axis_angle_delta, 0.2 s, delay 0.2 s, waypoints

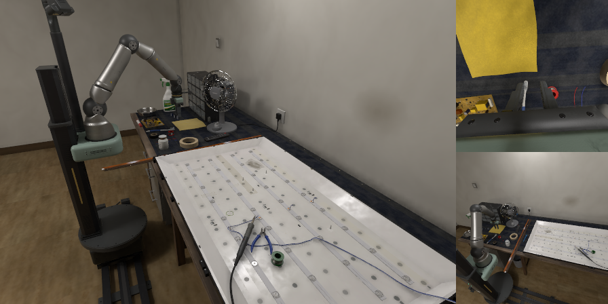R 524 156 110, -1 -1 -100, 3 -100 1, 30. Base. Camera 100 -1556 677, 38 82 -44, 91 -42 0

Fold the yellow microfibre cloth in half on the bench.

position: 0.1 0.6 -0.5; rotation: 0.69 -0.70 0.17 0.3
